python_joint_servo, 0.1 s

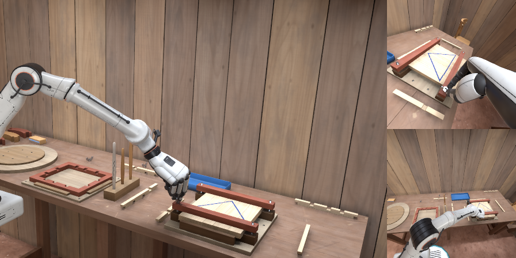R joints 61 30 91 -22 25 38, 424 -642 124, 23 3 -97, 3 -100 -2, 0, tips 20 58 176, 23 79 179, 9 65 89, -14 61 79, -31 59 72. Torso joints 530. Base. Camera -862 -1255 790, 88 38 -27, 41 -91 6
arm.servo_j([1.071, 0.532, 1.582, -0.391, 0.444, 0.664])
arm.gripper.move(0.000)
arm.move_thumb(0.020, 0.058, 0.176)
arm.move_index(0.023, 0.079, 0.179)
arm.move_middle(0.009, 0.065, 0.089)
arm.move_ring(-0.014, 0.061, 0.079)
arm.move_little(-0.031, 0.059, 0.072)
torso.move(0.530)
base.move(0.000, 0.000, 0.000)

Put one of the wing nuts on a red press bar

arm.servo_j([1.035, 0.557, 1.514, -0.516, 0.588, 0.678])
arm.gripper.move(0.001)
arm.move_thumb(0.021, 0.054, 0.176)
arm.move_index(0.023, 0.078, 0.178)
arm.move_middle(0.009, 0.064, 0.089)
arm.move_ring(-0.015, 0.061, 0.079)
arm.move_little(-0.030, 0.059, 0.073)
